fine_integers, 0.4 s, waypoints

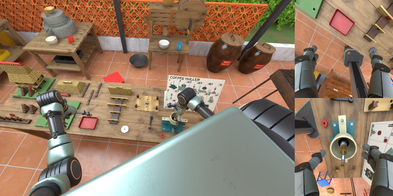R 320 -354 951, -1 0 -100, 85 -52 -1, 93, tips 0 -56 146, 12 54 147, -12 54 147. L 545 237 1011, 0 0 -100, 0 -100 0, 126, tips 0 75 145, 12 -74 147, -12 -74 147. Base. Head -26 57. Camera 116 -31 1680, 48 -23 -84, -44 -90 0
32036,-35435,95126,-27326,-15377,92,9309,0,-5584,14583,1152,5438,14683,-1151,5432,14693,54480,23673,101106,-31402,3,32,12610,0,7514,14544,1152,-7409,14653,-1151,-7409,14653,0,0,0,-4516,10017

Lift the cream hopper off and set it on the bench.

31947,-35499,92307,-27331,-15372,82,9318,0,-5566,14571,1152,5475,14680,-1151,5468,14689,54482,23682,101113,-31414,2,32,12610,0,7516,14543,1152,-7410,14652,-1152,-7410,14652,-7,17,2,-4510,10015
